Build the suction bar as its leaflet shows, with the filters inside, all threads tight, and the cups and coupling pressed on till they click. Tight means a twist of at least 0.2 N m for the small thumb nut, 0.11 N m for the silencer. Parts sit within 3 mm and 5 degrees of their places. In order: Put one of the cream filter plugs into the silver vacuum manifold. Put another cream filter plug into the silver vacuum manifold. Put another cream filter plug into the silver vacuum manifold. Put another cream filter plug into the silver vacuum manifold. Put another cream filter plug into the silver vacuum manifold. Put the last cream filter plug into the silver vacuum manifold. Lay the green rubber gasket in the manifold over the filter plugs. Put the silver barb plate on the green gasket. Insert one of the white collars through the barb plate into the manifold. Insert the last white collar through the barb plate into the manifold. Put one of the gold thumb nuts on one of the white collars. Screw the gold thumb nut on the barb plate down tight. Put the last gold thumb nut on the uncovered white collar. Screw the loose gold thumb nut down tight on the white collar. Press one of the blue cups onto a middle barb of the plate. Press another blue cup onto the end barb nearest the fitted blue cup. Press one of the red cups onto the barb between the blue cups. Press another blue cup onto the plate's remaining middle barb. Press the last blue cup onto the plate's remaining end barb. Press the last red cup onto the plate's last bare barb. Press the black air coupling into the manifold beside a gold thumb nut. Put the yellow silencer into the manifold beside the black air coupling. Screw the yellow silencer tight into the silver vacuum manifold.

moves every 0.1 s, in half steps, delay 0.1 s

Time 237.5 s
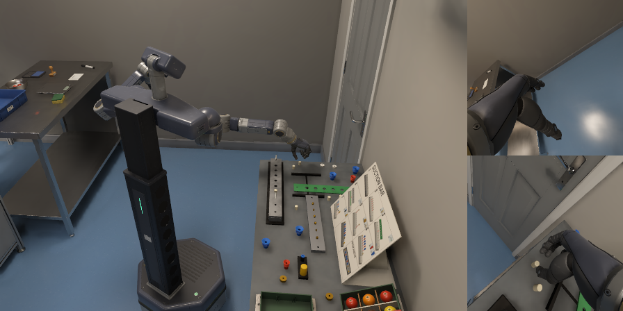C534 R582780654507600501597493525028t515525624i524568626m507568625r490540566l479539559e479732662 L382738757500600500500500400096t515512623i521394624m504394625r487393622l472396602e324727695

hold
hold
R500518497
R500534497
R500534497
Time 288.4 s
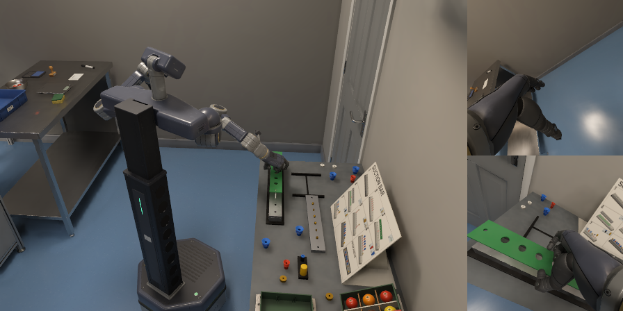C534 R546772615506597523599496491031t516516609i515579612m506545563r490543556l478542551e474723665 L382738757500600500500500400096t515512623i521394624m504394625r487393622l472396602e324727695

R502510499
R503506497
R503504497
hold
R500502497
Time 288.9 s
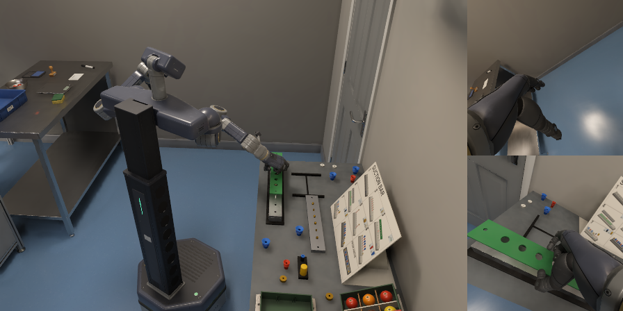C534 R546774615506597523599496491031t516516609i515579612m506545563r490543556l478542551e473724665 L382738757500600500500500400096t515512623i521394624m504394625r487393622l472396602e324727695

R497502497
R496502498
R496502498
R499502496
R502502496
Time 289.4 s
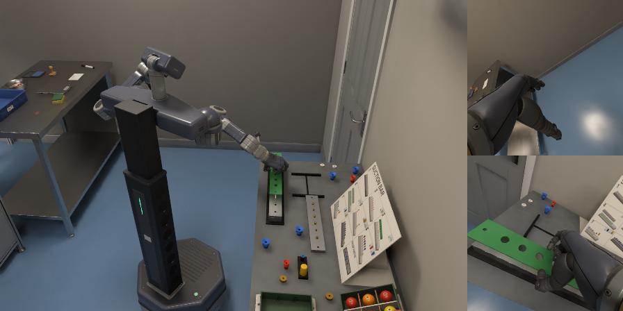C534 R545775615506597523599496491031t516516609i515579612m506545563r490543556l478542551e473725665 L382738757500600500500500400096t515512623i521394624m504394625r487393622l472396602e324727695

R505504496
hold
hold
R499500498
hold
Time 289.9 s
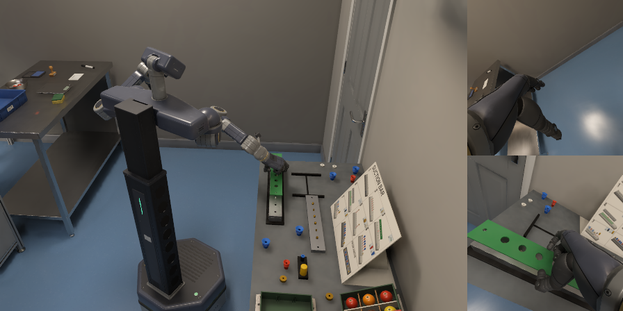C534 R546775615506597523599496491031t516516609i515579612m506545563r490543556l478542551e473725665 L382738757500600500500500400096t515512623i521394624m504394625r487393622l472396602e324727695

R500500497
hold
hold
R500512497
R500522497
R500522497
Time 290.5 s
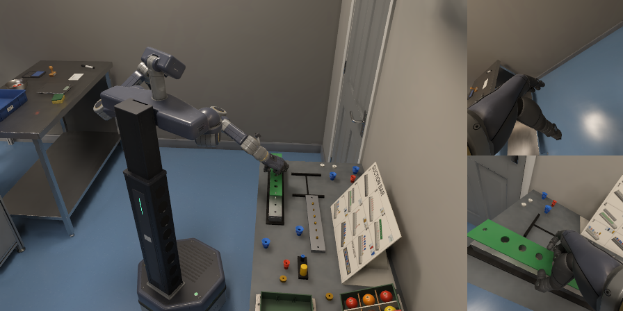C534 R546777615506597523599496491031t516516609i515579612m506545563r490543556l478542551e472727664 L382738757500600500500500400096t515512623i521394624m504394625r487393622l472396602e324727695

R500520497500502500500e497502497
R500518497
R500514497
R500508497
hold
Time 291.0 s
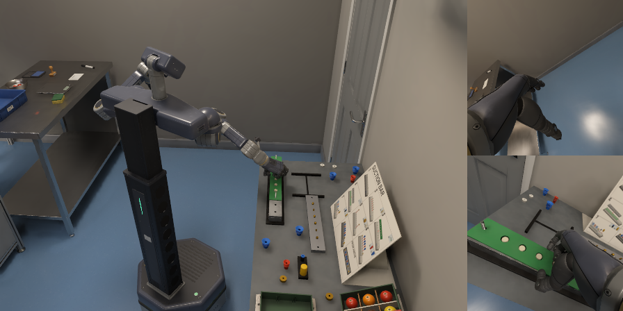C534 R546782615506597523599496490031t516516609i515579612m506545563r490543556l478542551e472728664 L382738757500600500500500400096t515512623i521394624m504394625r487393622l472396602e324727695

R500500497
hold
Rt501507498i501492498
Rt500503500i500497500
Rt500499501i500501501
Rt500498503i500502504
Rt500496506i500504506
Rt500495507i500504505m500499504r500498503l501499503
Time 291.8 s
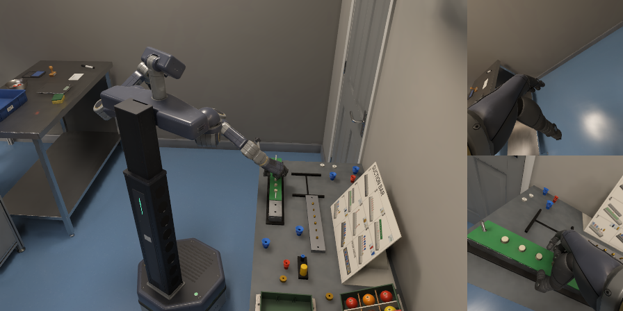C534 R546782615506597523599496490035t516514612i515582616m506545563r490543556l478542551e472728664 L382738757500600500500500400096t515512623i521394624m504394625r487393622l472396602e324727695

Rt500495505i500503503m500500506r500497504
Ri500502501m500500506r500498506l501498506
R500498497t500497501m500500506r500500504l500499504
R500478497m500499505r500500503l500500503
R500458497r500500502l500500502
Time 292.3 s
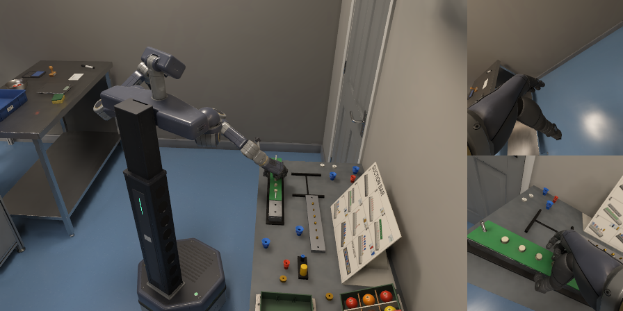C534 R546780615506597523599496490042t516508617i515585619m506544572r490541563l478540557e472727664 L382738757500600500500500400096t515512623i521394624m504394625r487393622l472396602e324727695

R500450497r500500502
R500454497m500500501r500500502
R502472496r500500502l500500501
R502490496
hold
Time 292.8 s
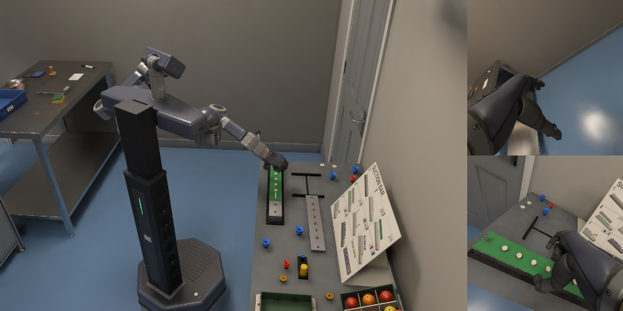C534 R546771615506597523599496490042t516508617i515585619m506544574r490540566l478540559e473723665 L382738757500600500500500400096t515512623i521394624m504394625r487393622l472396602e324727695

hold
Rl501499501
Rt500498502i501503502m500500504
Rt501493505i503510506m499503522
Rt501486506i505515506m498525542
Rt497485504i507512504m499549544
Rt501489501i506509500m501557527
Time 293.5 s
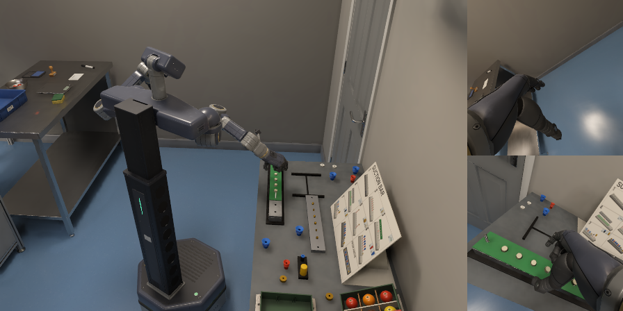C534 R546771615506597523599496490066t516497623i519600625m504556609r490540566l479539560e473723665 L382738757500600500500500400096t515512623i521394624m504394625r487393622l472396602e324727695

Rt500494499m502536507
Rm501518500
hold
hold
hold
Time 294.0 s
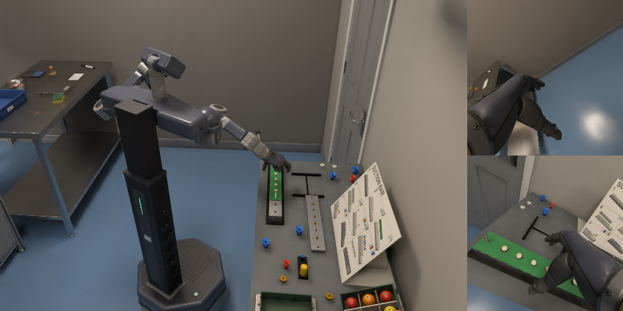C534 R546771615506597523599496490096t516488623i524605624m506606625r490540566l479539560e473723665 L382738757500600500500500400096t515512623i521394624m504394625r487393622l472396602e324727695

R502500493t499502501i500499500m500499500
R510498478498500501500t499515502i500491501m500491500e533500495
R522496459496500501500t500517501i500487501m500488500e562506488
R535496434496500501500i500487500m500488500e595520475
R544496416493500501500t500499500i500499500m500499500e612526460
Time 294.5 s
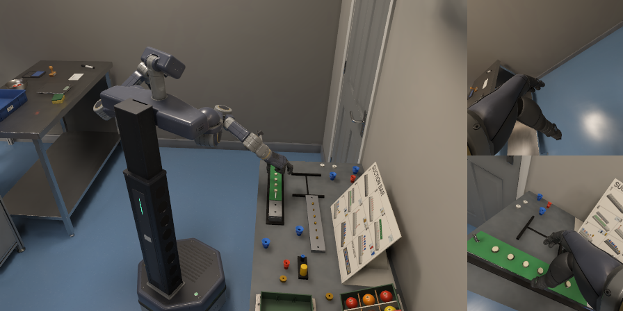C534 R550770607506598521599496490074t515504624i523592625m506594625r490540566l479539560e487725662 L382738757501600500500500400096t515512623i521394624m504394625r487393622l472396602e324727695

R547496405490500501500t500507500i500494500m500493500r500500499l500500499e612520452
R549498404491500502500t500502500i501500500m500499500r499500500l500501500
R549500404491500502500t500510500i500496500m500496500r500500499l500500499
R547504405490500501500t500513499i500494500m500495499r500500497l500500498
R547508405490500501500t500498500i500499500m500498500r500500501l500500501e572510431
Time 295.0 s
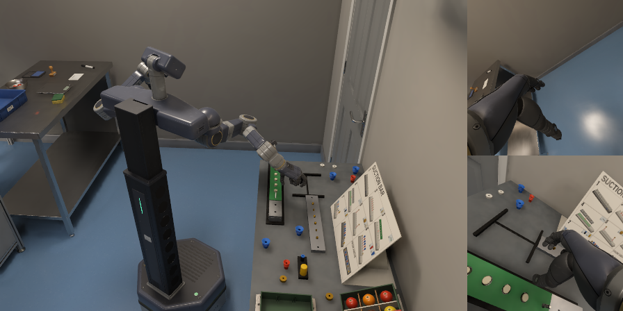C534 R564770581504599512600498491061t515512625i524588626m506589625r490540565l479539559e515731645 L382738757500600500500500400096t515512623i521394624m504394625r487393622l472396602e324727695

R547512405492500499500l500500501e565506429
R549514407492500499500r500500502e556508427
R547518408490502501500e546510428
R546520409490502501500e539510429
R542524415492500499500e531510433
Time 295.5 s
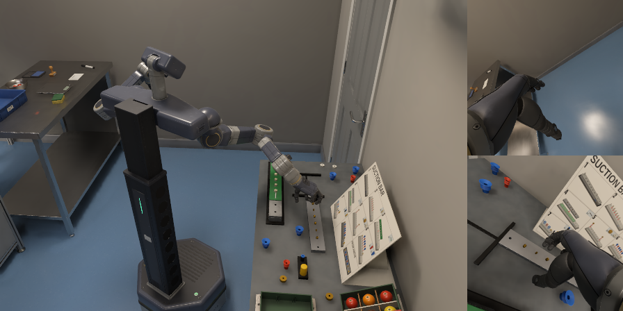C534 R577775555502600504600499491068t515506625i524588626m506589625r490540566l478539560e531732624 L382738757500600500500500400096t515512623i521394624m504394625r487393622l472396602e324727695

R534528436493500498500e519510449
R522528459494500500500
R510518481
hold
hold
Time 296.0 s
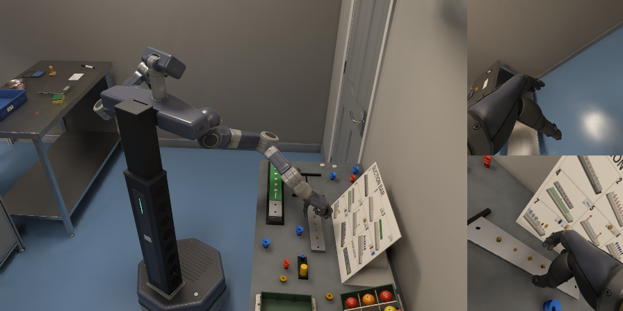C534 R582781545501600500600499491068t515506625i524589626m506589625r490540566l478539560e533734616 L382738757500600500500500400096t515512623i521394624m504394625r487393622l472396602e324727695

hold
hold
hold
R499512498
R499526498
R499532498
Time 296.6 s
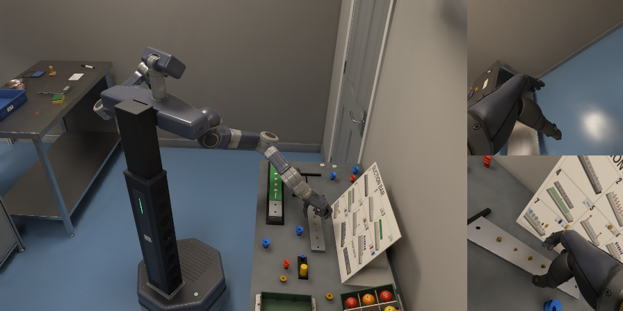C534 R582782545502600500600498491068t515506625i524589626m506589625r490540566l478539560e533736616 L382738757500600500500500400096t515512623i521394624m504394625r487393622l472396602e324727695

R497532500
R497526500
R499518498500502500500
R499510498
R500502500500500500500
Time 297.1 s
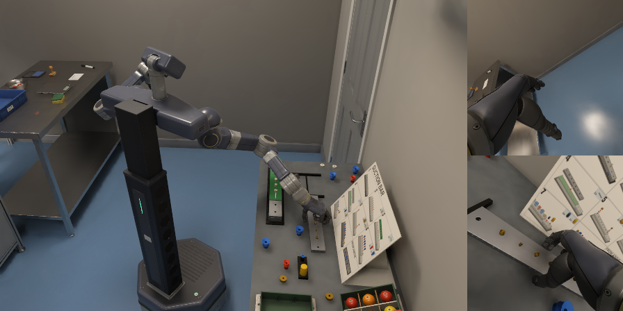C534 R582789545501600500600499490068t515506625i524589626m506589625r490540566l478539560e531739616 L382738757500600500500500400096t515512623i521394624m504394625r487393622l472396602e324727695

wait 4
R497498497
hold
R499498498
hold
hold
Rt500508500i500492500m500492500
Rt500512500i500489500m500488500
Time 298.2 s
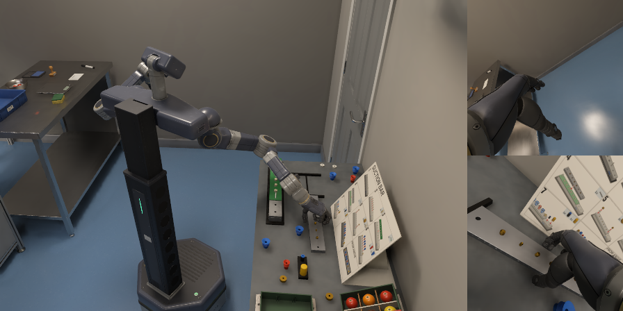C534 R582789545501600500600499491068t515506625i524588626m506588625r490540566l478539560e531739616 L382738757500600500500500400096t515512623i521394624m504394625r487393622l472396602e324727695

Rt500511500i500489500m500488500
Rt500501500i500499500m500499500
Rt501519497i499492499m500492498r500500498l501500498
Rt503537490i498483497m500484495r500500497
Rt504545484i498477495m500478492r500500497l501500497
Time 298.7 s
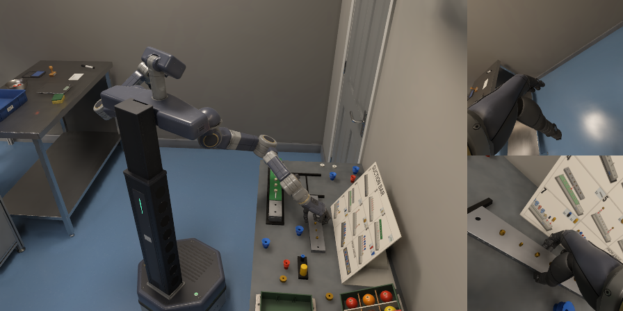C534 R582789545501600500600499491051t515515624i524580625m506581625r490540564l479539558e531739616 L382738757500600500500500400096t515512623i521394624m504394625r487393622l472396602e324727695

Rt504543485r500500497
R499494498t504546483i498473494m499474492r500500497l501500497
R499486498r500500497e505488503
R499476498r500500497l500500498
R497470500i497475494m499476492r500500497l500500498
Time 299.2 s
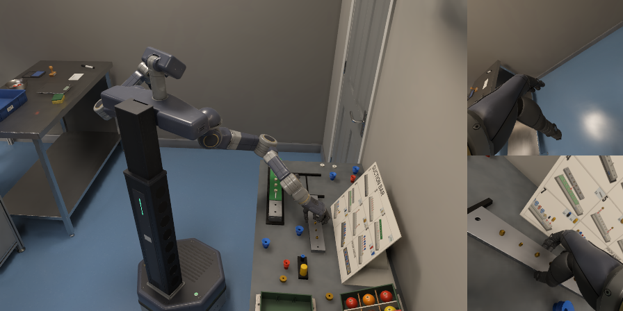C534 R582788545501600500600499491050t515515625i524579625m506579625r490540560l479539554e532738616 L382738757500600500500500400096t515512623i521394624m504394625r487393622l472396602e324727695

R497466500t504543485i497478495m500478493l500500498
R497456500t503539488i498479496m500480494r500501498l500501498
R499462498t503537489i499480496m500481495
R499480498t503536490i499481497m499482495l500501499
Rt503535490i498482497r499501499l500501499
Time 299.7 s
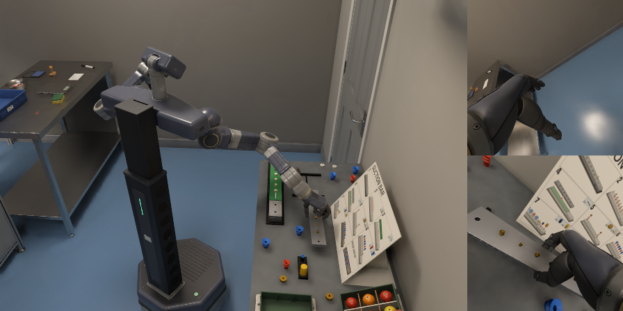C534 R582781545501600500600499491050t515515625i524579625m506580625r490541557l479540552e533735616 L382738757500600500500500400096t515512623i521394624m504394625r487393622l472396602e324727695

Rt503534491
Rm500482495r500501499l500501499
R492486509t502536489i498480496m500481494r500502499
R484474524t502538489
R475462544t503539488i498479496m499479494e486486547
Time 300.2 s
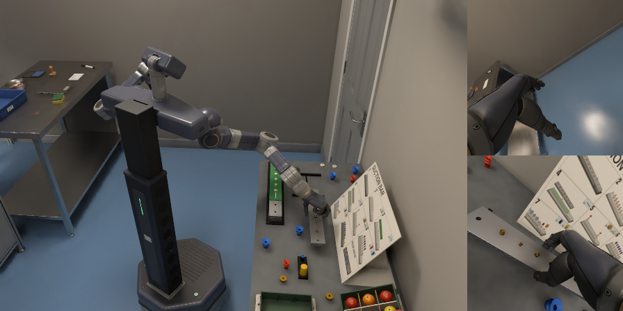C534 R581779547501600500600499491050t516515625i523580626m506580625r490543556l478541551e532735619 L382738757500600500500500400096t515512623i521394624m504394625r487393622l472396602e324727695

R463456564t503542486i498477495m499478493e475484565
R454458581t503543485e461490577
R450466589i499477495e446496584
R449476590e435498587
R449480590e425498582
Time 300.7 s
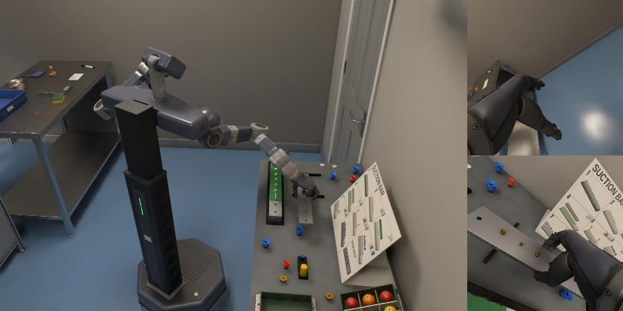C534 R569770569502600499600498491050t516515625i524580626m505580625r490543556l478541551e520733639 L382738757500600500500500400096t515512623i521394624m504394625r487393622l472396602e324727695

R449480590t503542486e414496581
R450480592t503541487i498478496e401494579
R449482593t503539488i498479496m500479494e391492569
R449484590501502502500e381490559
R450486589t502537489i498480496m500481494e371488550
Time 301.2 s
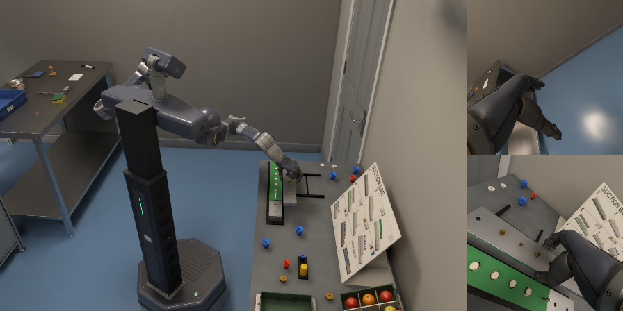C534 R555766595502600500599498490050t515515625i524580626m506580625r490543556l478541551e491732659 L382738757500600500500500400096t515512623i521394624m504394625r487393622l472396602e324727695

R452490588e363490535
R458498577t502536490e375492519
R469508556i498481497e403500505
R482510531e442500501
Re476498500
